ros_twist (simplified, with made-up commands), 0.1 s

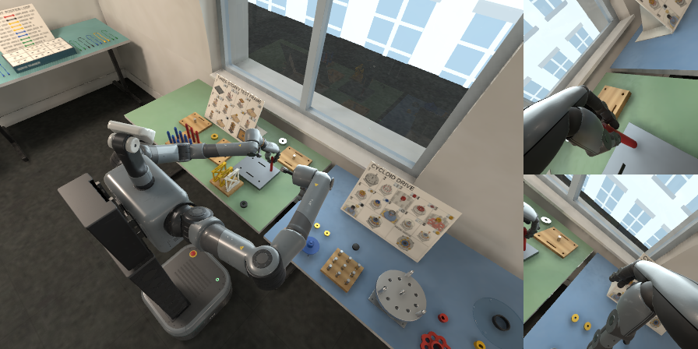R 539 -360 305, 0 0 -100, 100 0 0, 96, tips 17 -13 122, 29 106 123, 6 107 125, -18 107 121. L 690 -36 113, 4 0 -100, -88 48 -3, 6, tips 17 -35 123, 24 -56 124, 6 -59 125, -14 -43 56. Base. Camera -97 -644 1207, 48 41 -78, 68 -73 3

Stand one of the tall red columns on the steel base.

right_twist: {linear: {x: 0.000, y: 0.000, z: 0.000}, angular: {x: 0.00, y: 0.00, z: 0.00}}
right_gripper: {position: 0.096}
right_thumb: {thumb_x: 0.000, thumb_y: 0.000, thumb_z: 0.000}
right_index: {index_x: 0.000, index_y: 0.000, index_z: 0.000}
right_middle: {middle_x: 0.000, middle_y: 0.000, middle_z: 0.000}
right_ring: {ring_x: 0.000, ring_y: 0.000, ring_z: 0.000}
left_twist: {linear: {x: 0.002, y: 0.005, z: 0.002}, angular: {x: 0.00, y: 0.00, z: 0.00}}
left_gripper: {position: 0.000}
left_thumb: {thumb_x: -0.005, thumb_y: 0.046, thumb_z: 0.012}
left_index: {index_x: 0.000, index_y: -0.032, index_z: 0.015}
left_middle: {middle_x: 0.000, middle_y: -0.029, middle_z: 0.011}
left_ring: {ring_x: 0.000, ring_y: 0.000, ring_z: 0.000}
cmd_vel: {linear: {x: 0.000, y: 0.000}, angular: {z: 0.00}}
